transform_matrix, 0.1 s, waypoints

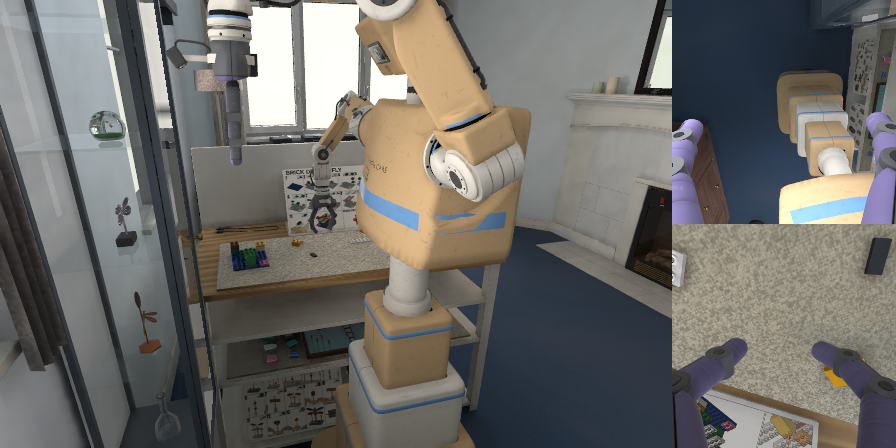R 101 -611 79, 1 0 -100, 93 35 1, 51, tips 0 -38 146, 0 30 147. L 397 182 545, 4 0 -100, 0 -100 0, 126, tips 0 75 146, 0 -74 147. Base. Camera 389 796 641, -22 -91 -35, -97 24 -1
right matrix: -0.355 0.935 0.009 0.101 0.935 0.355 0.002 -0.611 -0.001 0.009 -1.000 0.079; gripper: 0.051; thumb: 0.000 -0.038 0.146; index: 0.000 0.030 0.147
left matrix: 0.999 0.000 0.043 0.397 0.000 -1.000 0.000 0.182 0.043 0.000 -0.999 0.545; gripper: 0.126; thumb: 0.000 0.075 0.146; index: 0.000 -0.074 0.147
base: 0.000 0.000 0.000

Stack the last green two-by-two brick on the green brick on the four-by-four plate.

right matrix: -0.403 0.915 0.008 0.047 0.915 0.402 0.003 -0.635 -0.001 0.008 -1.000 0.074; gripper: 0.044; thumb: 0.000 -0.031 0.145
left matrix: 0.999 0.000 0.044 0.398 0.000 -1.000 0.000 0.182 0.044 0.000 -0.999 0.546
